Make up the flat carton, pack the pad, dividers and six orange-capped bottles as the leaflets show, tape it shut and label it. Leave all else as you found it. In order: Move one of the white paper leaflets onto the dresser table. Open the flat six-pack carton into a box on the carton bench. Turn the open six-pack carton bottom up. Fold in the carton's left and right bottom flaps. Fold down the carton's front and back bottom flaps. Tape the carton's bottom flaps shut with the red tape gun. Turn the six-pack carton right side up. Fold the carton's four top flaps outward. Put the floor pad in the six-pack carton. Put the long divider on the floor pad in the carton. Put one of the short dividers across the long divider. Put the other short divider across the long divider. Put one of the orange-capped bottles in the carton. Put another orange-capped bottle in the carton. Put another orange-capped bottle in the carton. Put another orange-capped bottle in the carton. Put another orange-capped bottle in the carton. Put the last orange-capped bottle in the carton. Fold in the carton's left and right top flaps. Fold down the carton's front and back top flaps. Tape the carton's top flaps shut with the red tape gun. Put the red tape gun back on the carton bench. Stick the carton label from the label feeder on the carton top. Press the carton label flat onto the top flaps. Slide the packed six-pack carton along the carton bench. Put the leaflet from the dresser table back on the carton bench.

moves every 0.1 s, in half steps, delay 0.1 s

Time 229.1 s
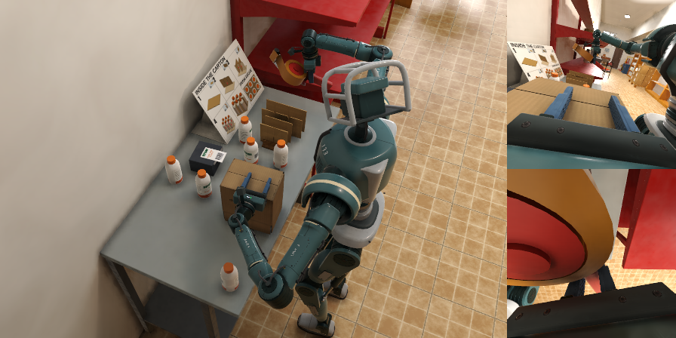C552 R560839646511599497514501599022e626795627 L502835506534502594594500466066e512817387

R480462447501490515500
R473476438500488513500
R469486430499486510500
R468486428499486510500
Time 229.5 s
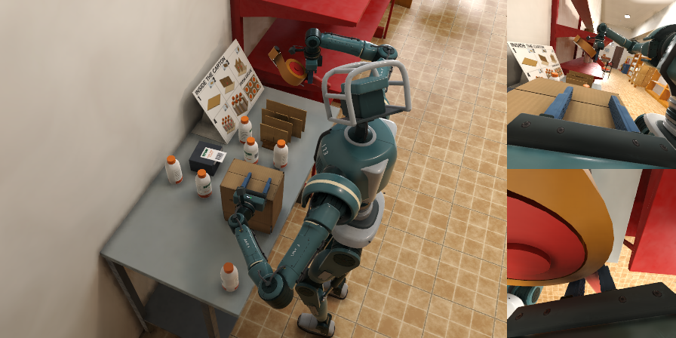C552 R555832635502600499506501600022e627794627 L502835506534502594594500466066e512817387

R469484426498488512500
R469484426498488512500
R471484426498486512500
R471486426499486510500
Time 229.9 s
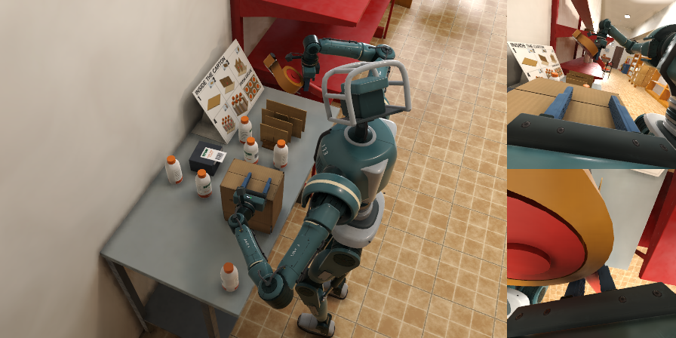C552 R549829619495600499496501600022e623795628 L502835506534502594594500466066e512817387

R470486428499486510500
R470486434499488510500
R480490459499492508500
hold
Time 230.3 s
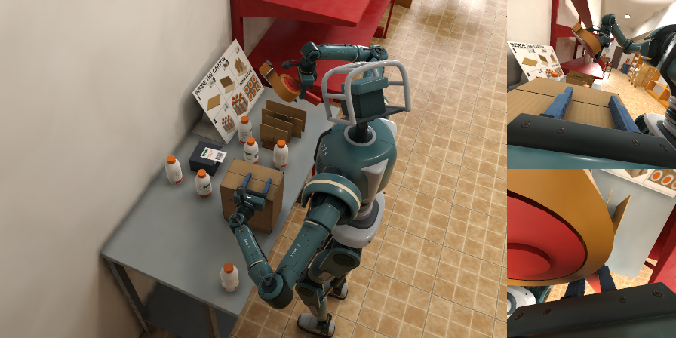C552 R544827605489599498486501599022e616797630 L502835506534502594594500466066e512817387

R498498499
hold
hold
hold
